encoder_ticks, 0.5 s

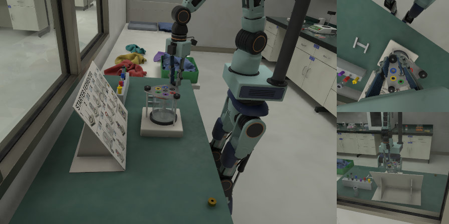R joints -25 11 -11 128 3 41 147, 372 94 206, -1 0 -100, -71 70 1, 27. Torso joints 458. Base. Camera 478 1139 642, -7 -86 -50, -100 4 8
1764,2176,1927,3508,2087,2515,3718,27,458,0,0,2048

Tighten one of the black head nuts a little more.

1764,2173,1926,3512,2088,2508,3726,38,458,0,0,2048
